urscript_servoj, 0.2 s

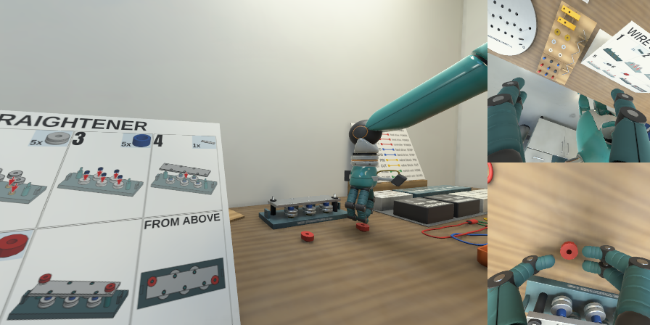R joints 82 120 -97 103 107 -63 -92, 289 -594 30, -1 0 -100, 6 100 0, 36, tips 0 -28 130, 12 26 131, -12 26 131. L joints 131 69 -84 71 -65 114 -55, 487 283 377, 0 0 -100, 0 -100 0, 126, tips 0 75 145, 12 -74 147, -12 -74 147. Torso joints 464. Base. Head -41 2. Camera 175 -60 202, 75 -66 -4, -66 -75 0
servoj([1.4260, 2.0877, -1.6998, 1.7911, 1.8754, -1.0920, -1.5975]) # right
rq_move(181) # right
set_thumb([0.000, -0.028, 0.130]) # right
set_index([0.012, 0.026, 0.131]) # right
set_middle([-0.012, 0.026, 0.131]) # right
servoj([2.2885, 1.1985, -1.4615, 1.2348, -1.1311, 1.9946, -0.9656]) # left
rq_move(0) # left
set_thumb([0.000, 0.075, 0.145]) # left
set_index([0.012, -0.074, 0.147]) # left
set_middle([-0.012, -0.074, 0.147]) # left
set_torso([0.464])
set_base([0.000, 0.000, 0.0000])
set_head([-0.7215, 0.0367])

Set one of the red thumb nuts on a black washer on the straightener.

servoj([1.4189, 2.0803, -1.7076, 1.7891, 1.8744, -1.0764, -1.5965]) # right
set_base([0.000, 0.000, -0.0003])
set_head([-0.7196, 0.0367])
